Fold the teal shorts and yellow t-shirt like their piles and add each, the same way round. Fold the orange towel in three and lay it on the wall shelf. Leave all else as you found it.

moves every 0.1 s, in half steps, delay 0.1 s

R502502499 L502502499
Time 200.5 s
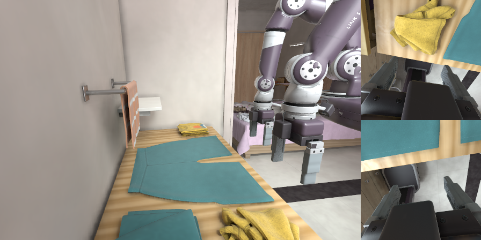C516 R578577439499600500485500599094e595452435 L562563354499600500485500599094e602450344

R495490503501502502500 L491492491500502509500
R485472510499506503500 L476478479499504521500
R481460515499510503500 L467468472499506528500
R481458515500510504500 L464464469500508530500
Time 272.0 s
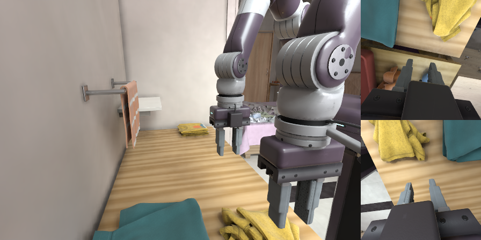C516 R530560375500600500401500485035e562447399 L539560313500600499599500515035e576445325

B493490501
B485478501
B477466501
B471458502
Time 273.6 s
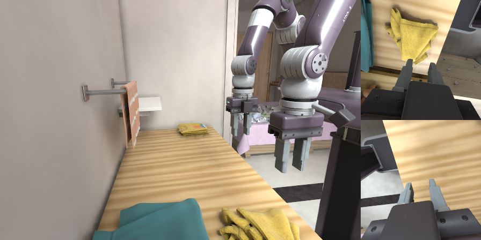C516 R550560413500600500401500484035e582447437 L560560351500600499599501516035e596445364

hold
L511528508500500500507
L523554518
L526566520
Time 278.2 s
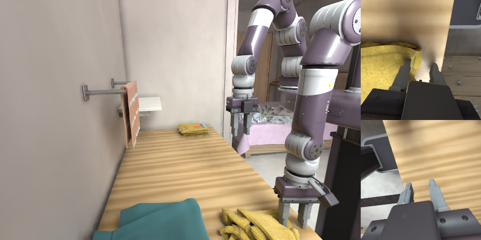C516 R550560413500600500401500484035e582447437 L572608360499600500600501496034e584482363

L500506500501500497492
L502506499499500498492
L503506501500500500492
L503506501502500499492
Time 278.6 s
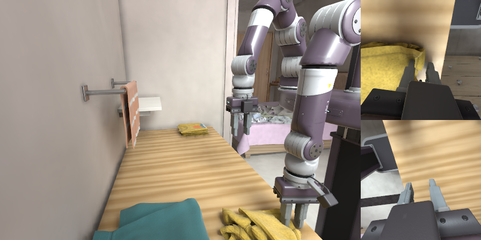C516 R550560413500600500401500484035e582447437 L572608360499600500600501496021e584482363

L503506501501500497492
L503504501499500498492
L503506501500500500494
hold
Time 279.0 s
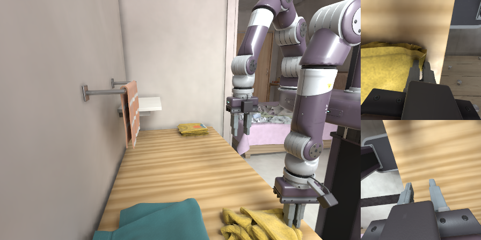C516 R550560413500600500401500484035e582447437 L572608360500600500600500496005e584483363

L502504499500500500497
hold
L501506502
hold
L500506500500500500497
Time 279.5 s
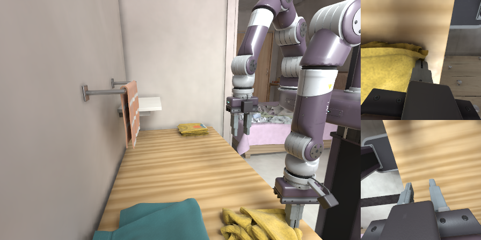C516 R550560413500600500401500484035e582447437 L572608360500600500600500496002e584483363

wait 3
L500506500
L498506501
hold
L497506499
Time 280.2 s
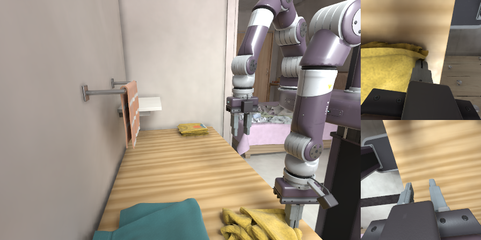C516 R550560413500600500401500484035e582447437 L572608360500600500600500496002e584483363

hold
hold
hold
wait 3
R495502516497502499540 L494478501
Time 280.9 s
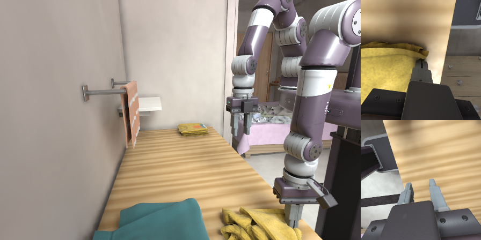C516 R550560413500600500401500484035e582447437 L571608360500600500600500496002e584483363

R490500532493504499540 L489452501499498503500
R487500540493504499540 L488440502498496505500
R486500539493504499515 L488438502498496505500
R488502538493504499500 L488438502499496503500
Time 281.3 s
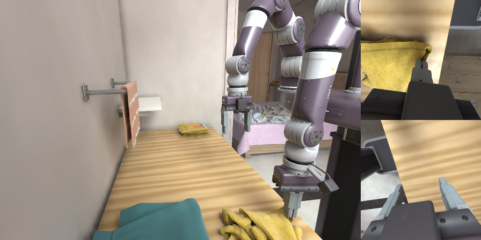C516 R547559420501600495401500487080e579445443 L569596360497600499600503498002e588472365

R489502535493502499500 L488438502500496504500
R490504528491504500500 L484440504500494509500
R492506520489506501500 L480442506499494512500
R495506516487506500500 L479444507498496514500
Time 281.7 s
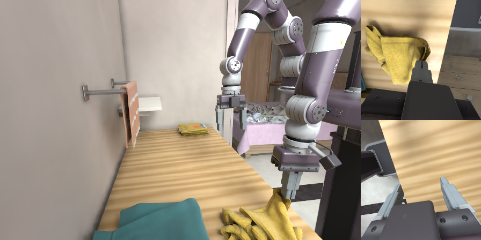C516 R544560426501599487400500490080e577445449 L565582361491600498600510502002e594460367

R492506515487504500500 L479444507498496514500
R492506515487504500500 L479444507500494513500
R492506515488506499500 L480446508500494513500
R492504515488506499500 L480446508498494514500
